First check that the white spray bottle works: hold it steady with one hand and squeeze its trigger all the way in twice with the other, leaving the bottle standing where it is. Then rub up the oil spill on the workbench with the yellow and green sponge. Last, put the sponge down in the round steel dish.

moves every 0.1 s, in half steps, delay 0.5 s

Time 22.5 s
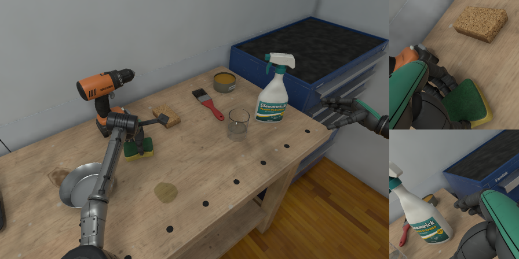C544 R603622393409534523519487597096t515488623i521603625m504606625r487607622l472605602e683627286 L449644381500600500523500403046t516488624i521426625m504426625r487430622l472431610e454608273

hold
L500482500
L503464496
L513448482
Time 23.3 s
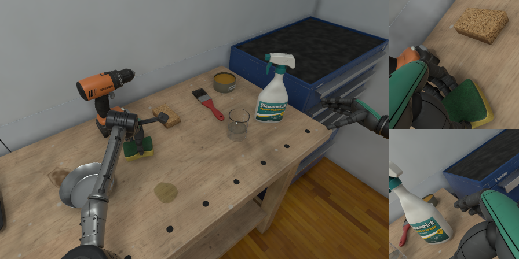C544 R603622393409534523519487597096t515488623i521603625m504606625r487607622l472605602e683627286 L449641381500600500523500403047t515489625i521426626m504427625r487430622l472431610e454608274

L565508415
L560508420
L553506431
L540504449
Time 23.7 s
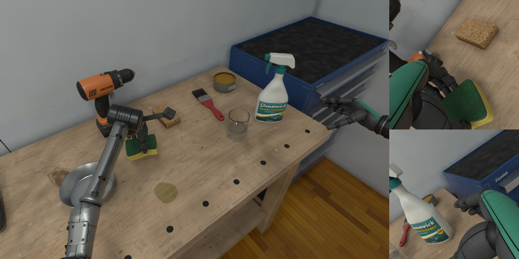C544 R603622393409534523519487597096t515488623i521604625m504606625r487607622l472605602e683627286 L456632372499600500523501403047t515489625i521426626m504427625r487430622l472431610e452600267

L527504466498500498500
L514502484
L505500495
hold
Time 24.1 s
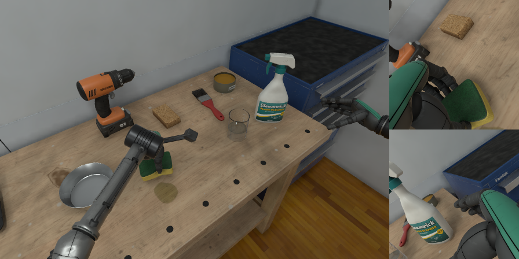C544 R604622393409534523519487597096t515488623i521604625m504606625r487607622l472605602e683627286 L470633354499600501523501403047t515489625i521426626m504427625r487430622l472431610e453585249

hold
hold
hold
hold
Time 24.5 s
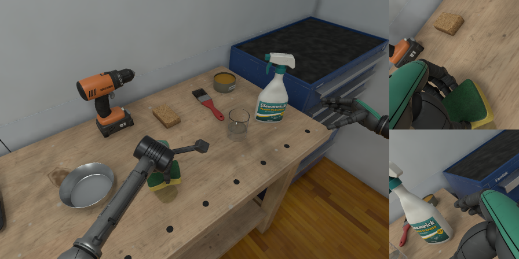C544 R603622393409534523519487597096t515488623i521604625m504606625r487607622l472605602e683627286 L475634348500600500523500403047t515489625i521426626m504427625r487430622l472431610e455581242

hold
hold
hold
hold
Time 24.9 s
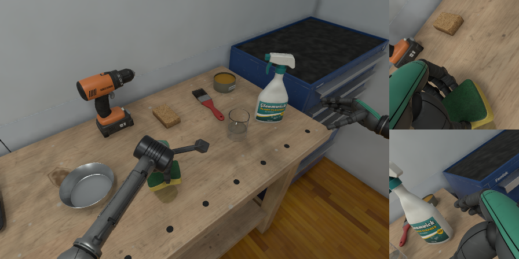C544 R603622393409534523519487597096t515488623i521604625m504606625r487607622l472605602e683627286 L475634348500600500523500403047t515489625i521426626m504427625r487430622l472431610e455581242

hold
hold
hold
hold
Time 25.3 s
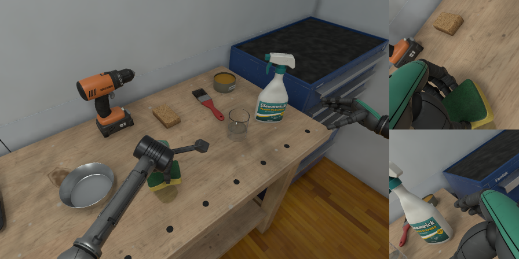C544 R603622393409534523519487597096t515488623i521604625m504606625r487607622l472605602e683627286 L475634348500600500523500403047t515489625i521426626m504427625r487430622l472431610e455581242

hold
hold
hold
hold
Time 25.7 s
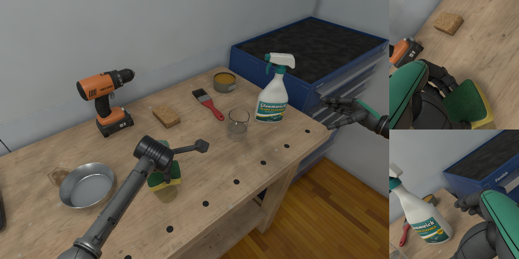C544 R603622393409534523519487597096t515488623i521604625m504606625r487607622l472605602e683627286 L475634348500600500523500403047t515489625i521426626m504427625r487430622l472431610e455581242

hold
hold
hold
hold
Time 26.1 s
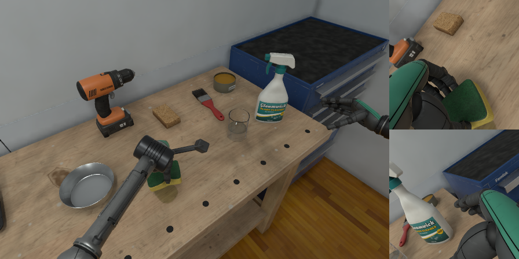C544 R603622393409534523519487597096t515488623i521604625m504606625r487607622l472605602e683627286 L475634348500600500523500403047t515489625i521426626m504427625r487430622l472431610e455581242

hold
hold
hold
hold
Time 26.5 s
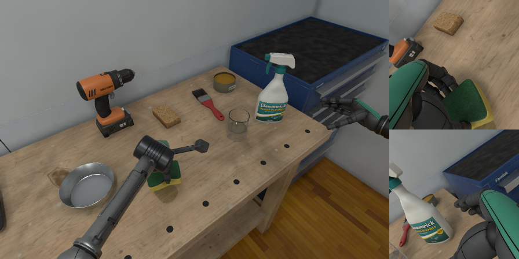C544 R603622393409534523519487597096t515488623i521604625m504606625r487607622l472605602e683627286 L475634348500600500523500403047t515489625i521426626m504427625r487430622l472431610e455581242

hold
hold
L500516500
L502534498
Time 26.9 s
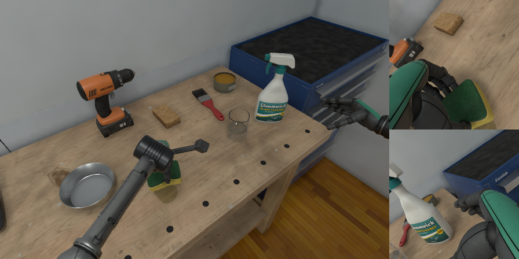C544 R603622393409534523519487597096t515488623i521604625m504606625r487607622l472605602e683627286 L475634348500600500523500403047t515489625i521426626m504427625r487430622l472431610e455581242

L507548493
L514550484
L524534461
L528514435t500495500
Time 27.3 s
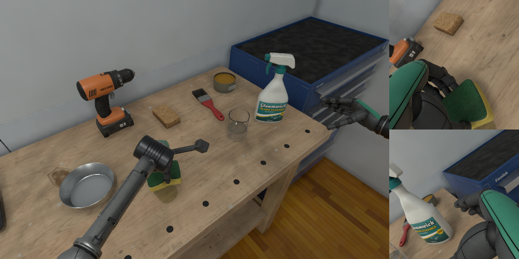C544 R603622393409534523519487597096t515488623i521604625m504606625r487607622l472605602e683627286 L475634348500600500523500403047t515489625i521426626m504427625r487430622l472431610e455581242

L516508419500500498500
L495506424e534482422
L470504467
L453504519
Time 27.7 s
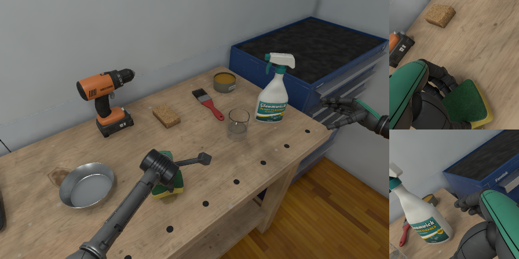C544 R603622393409534523519487597096t515488623i521604625m504606625r487607622l472605602e683627286 L477644346500600500523500403047t515489625i521426626m504427625r487430622l472431610e455581242

L457504558
L477504573
L509502560
L537502534
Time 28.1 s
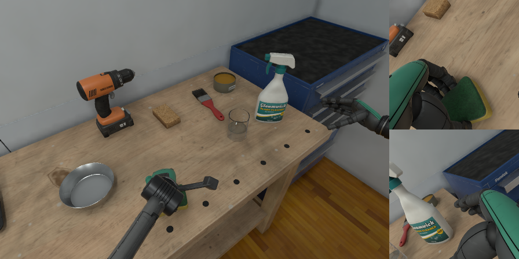C544 R604622392409534523519487597096t515488623i521604625m504606625r487607622l472605602e683627286 L478645331500600501523501403047t517488625i521426626m504426625r487430622l472431610e461576229

L544502486
L536502445
R500498498 L515502423
L493502426
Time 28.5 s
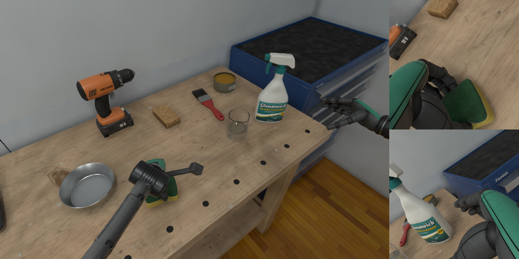C544 R603622393409534523519487597096t515488623i521604625m504606625r487607622l472605602e683627286 L472645343501600500523500403048t516491625i521427625m504428625r487431622l472431610e457579236

L468502471
L452504523
L458504563
L479502576
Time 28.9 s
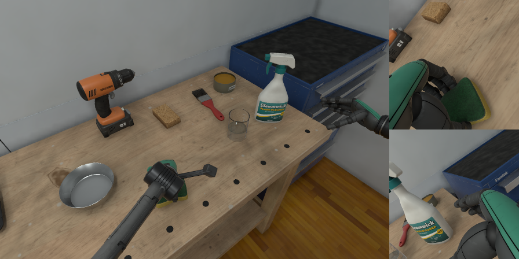C544 R604622393409534523519487597096t515488623i521604625m504606625r487607622l472605602e683627286 L480645338500600500523500403048t516489625i521426626m504427625r487431622l472431610e458578236

R500500502 L514502559
R502500500 L540502528
L545500480e501502494
L535502442
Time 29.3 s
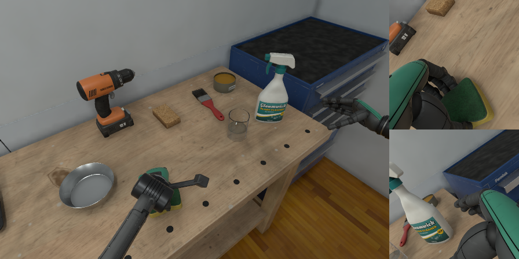C544 R604622392409534523519487597096t515488623i521604625m504606625r487607622l472605602e683627286 L473645335500600500523500403048t517490625i521427625m504427625r487431622l472431610e461576229

R500498498 L511502423
L489496424
L473466450
L463432478e515514454
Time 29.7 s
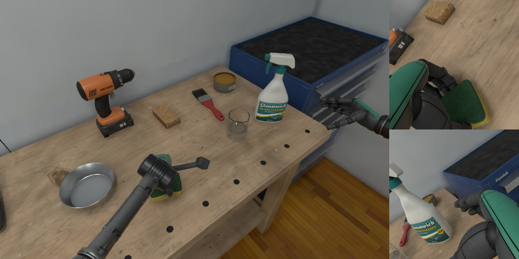C544 R603622393409534523519487597096t515488623i521604625m504606625r487607622l472605602e683627286 L477645345500600500523500403048t515490625i521427625m504427625r487431622l472431610e456580241

L450416497e498536473
L435422505e491530491
L417448514e489518508
L402476522
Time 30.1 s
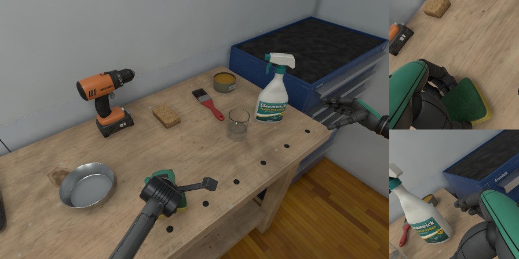C544 R604622393409534523519487597096t515488623i521604625m504606625r487607622l472605602e683627286 L478644330500600500523500403048t516489625i521426626m504426625r487431622l472431610e462575227

L395494525
L393496525
L393496525
L395498525
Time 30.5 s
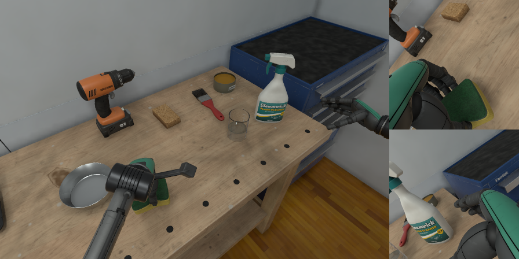C544 R603622393409534523519487597096t515488623i521604625m504606625r487607622l472605602e683627286 L466627329500600500523500403048t516489625i521426626m504426625r487431622l472431610e463580220

L406498523
L418498520
L437498515
L458498510
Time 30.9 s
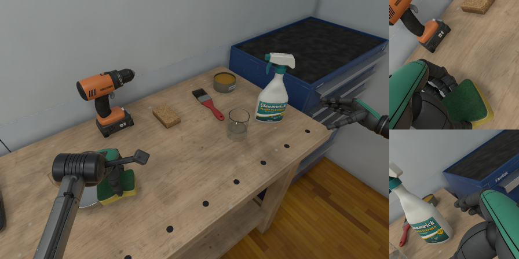C544 R603622393409534523519487597096t515488623i521604625m504606625r487607622l472605602e683627286 L443626335501600500523499403048t516489625i521426626m504426625r487431622l472431610e459583226

L479498505
L494498501
hold
L500498498500500502500
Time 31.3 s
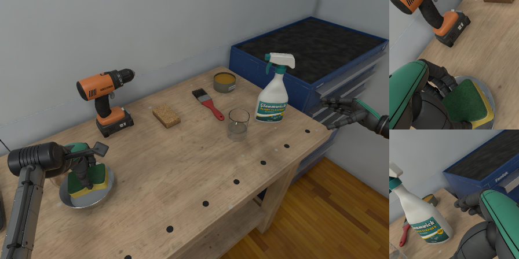C544 R603622393409534523519487597096t515488623i521604625m504606625r487607622l472605602e683627286 L424625339501600500523499403048t516489625i521426626m504426625r487431622l472431610e455587236

hold
L500500500
hold
hold
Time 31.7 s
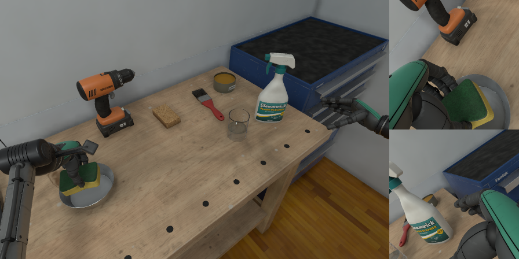C544 R603622393409534523519487597096t515488623i521604625m504606625r487607622l472605602e683627286 L420625340501600500523500403048t516489625i521426626m504426625r487431622l472431610e454588239

hold
hold
hold
hold
